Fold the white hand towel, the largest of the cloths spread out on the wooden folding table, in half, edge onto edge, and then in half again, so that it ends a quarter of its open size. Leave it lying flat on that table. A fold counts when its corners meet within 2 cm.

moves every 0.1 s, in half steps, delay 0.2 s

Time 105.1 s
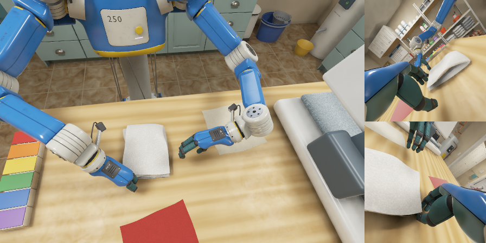C558 R467653287500600500588500452017t515531624i521563625m504563625e375605340 L518640307460591486586542529052t515487624i521420625m504420625e567619397

R497498497t500499500
R494496490i500499500
R492492482
R488488479498496498500
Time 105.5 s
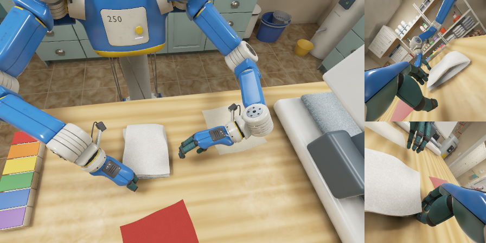C558 R467653287500600500588500452017t515531624i521563626m504563625e375605340 L518640307460591486586542529052t515487624i521420625m504420625e567619397

R485486482498486491500
R483486486497476487500
R479486485498470483500
R479484485498466481500
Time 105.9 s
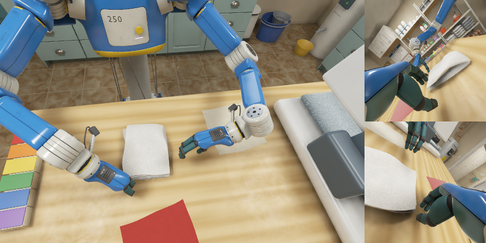C558 R465651283504600500591497458017t515531624i521562625m504563625e375605340 L518640307460591486586542529052t515487624i521420625m504420625e567619397

R479484485496466481500
R479482485496466481500
R476484487496466481500
R478482487496466481500
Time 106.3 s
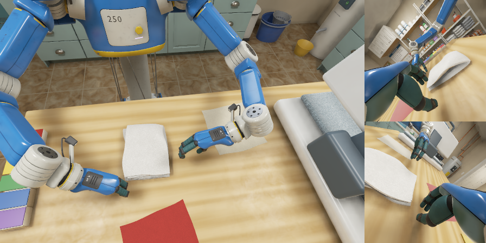C558 R462648279518598500597482482017t515531624i521562625m504563625e374609342 L518640307460591486586542529052t515487624i521420625m504420625e567619397

R478482489496466481500
R480482489496468483500
R481484492497470485500
R485486495497476487500
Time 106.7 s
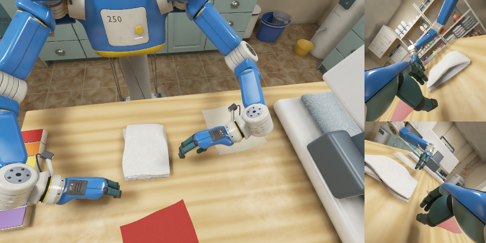C558 R458645276530595504595469505017t515531624i521562625m504563625e379610341 L518640307460591486586542529052t515487624i521420625m504420625e567619397

R488490497498482489500
R492492500499488494500
hold
hold
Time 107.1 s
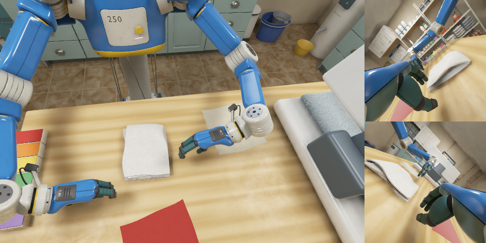C558 R456643275537593507591463517017t515531624i521562625m504563625e384609339 L518640307460591486586542529052t515487624i521420625m504420625e567619397

hold
R491478504499506504500t500490500i500511500m500511500 L505482507500496498500t500510500i500489500m500489500
R480456508499512506500t500478500i500522500m500520500e458484503 L511466515503490495500t500514500i500486500m500486500
R465434519500518510500t500471500i500528501m500525501e430476513 L519446525504484491500e536466524
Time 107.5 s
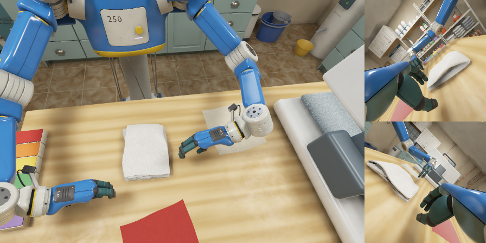C558 R456643275537593508591462518018t515530625i521563625m504563625e385609339 L518640307460591487586542529053t515487624i521420625m504419625e567619397

R454424531499522512500i500521500m500517500e418472521 L524436532505480489500i500495500
R446422539499524512500m500512499e412468528 L528432539505478487500
R441428542499524512500 L531438546507478487500
R438438548501524513500 L532444550506478489500
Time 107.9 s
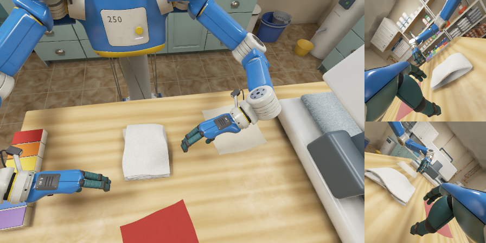C558 R448630279530595502595469507074t515502625i521593626m504589626e372605341 L523630312468594485585535540080t515501624i521406625m504406625e573614402

R437442552501522513500 L532450552506480489500
R442454551502520511500m500501500 L528458549506482489500
R449462544500518508500 L525464544506484491500
R460476534501514506500 L519474535504488493500
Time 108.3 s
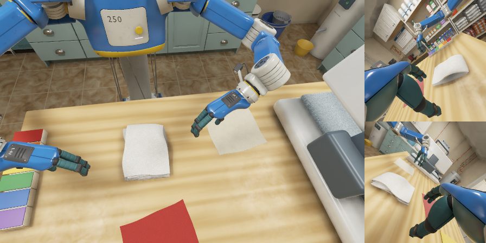C558 R436619287522598498597478491080t515499625i521594626m504594625e354597349 L529619321478596486580526554080t515501624i521406625m504406625e581605413

R472482525501510504500 L513484525503492495500
R485490513 L507492514
hold
R500498502 L500498502500500500500
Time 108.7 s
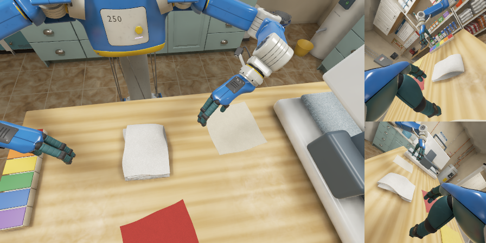C558 R428614293518598496597482482080t515499625i521594626m504594625e344592356 L533615328484598487577521561080t515501624i521406625m504406625e585599420

L500498502
hold
hold
hold
R500498502500500502500
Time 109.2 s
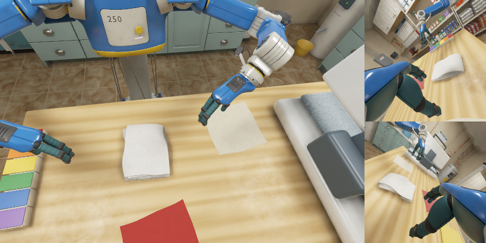C558 R428614294518598497597482482080t515499625i521594626m504594625e344591357 L533615328484598487577521561080t515501624i521406625m504406625e585598421

hold
hold
hold
hold
hold
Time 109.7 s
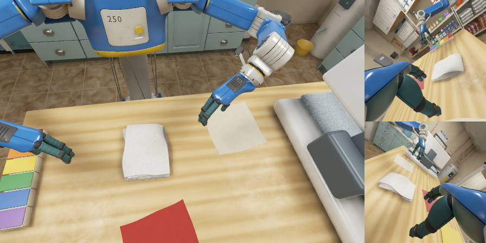C558 R428614294517599497597483482080t515499625i521594626m504594625e344591357 L533615328484598487577521561080t515501624i521406625m504406625e585598421

hold
hold
hold
hold
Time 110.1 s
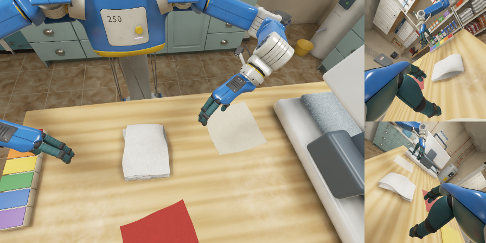C558 R428614294517599497597483482080t515499625i521594626m504594625e344591357 L533615328484598487577521561080t515501624i521406625m504406625e585598421

hold
hold
hold
hold
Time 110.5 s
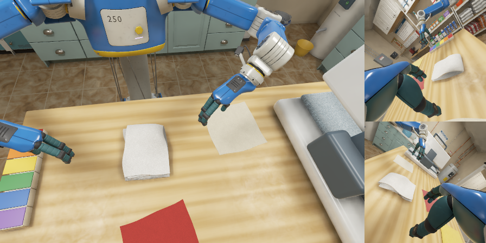C558 R428614294517599497597483482080t515499625i521594626m504594625e344591357 L533615328484598487577521561080t515501624i521406625m504406625e585598421

done
